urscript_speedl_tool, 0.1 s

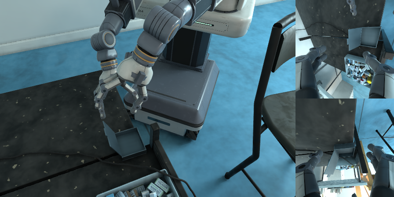R -91 598 510, 22 80 -56, 95 -4 32, 113, tips 0 -65 145, 12 64 147, -12 64 147. L -80 453 403, -47 85 -24, 84 52 19, 93, tips 0 56 146, 12 -54 147, -12 -54 147. Camera 668, 1 73 69, 100 -1 0

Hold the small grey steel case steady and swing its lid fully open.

speedl(in_tool([0.011, -0.001, -0.017, 0.00, 0.00, 0.00]), a=5) # right
rq_move(26) # right
set_thumb([0.000, 0.000, 0.000]) # right
set_index([0.000, 0.000, 0.000]) # right
set_middle([0.000, 0.000, 0.000]) # right
speedl(in_tool([0.000, 0.000, 0.000, 0.00, 0.00, 0.00]), a=5) # left
rq_move(53) # left
set_thumb([0.000, 0.000, 0.000]) # left
set_index([0.000, 0.000, 0.000]) # left
set_middle([0.000, 0.000, 0.000]) # left
